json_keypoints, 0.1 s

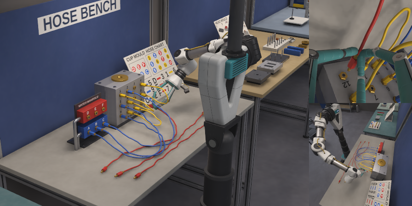R 614 -398 64, 26 67 -70, -3 73 69, 0, tips 0 -12 198, 2 2 198, -4 4 196. Base. Camera -831 1565 1159, 54 -74 -40, -80 -60 0
{"arm": {"points": [582.9, -478.5, 147.7, 614.1, -405.4, 57.2, 613.5, -390.7, 71.1], "thumb": [0.0, -11.7, 197.7], "index": [1.7, 2.0, 198.3], "middle": [-4.0, 3.6, 195.7]}, "base": [0.0, 0.0, 0.000]}

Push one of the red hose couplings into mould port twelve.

{"arm": {"points": [606.2, -474.3, 151.3, 628.0, -418.6, 42.0, 631.0, -370.1, 87.7], "thumb": [0.0, 18.4, 184.6], "index": [-34.3, -20.0, 175.3], "middle": [27.1, -15.4, 177.7]}, "base": [-0.1, 0.0, 0.000]}
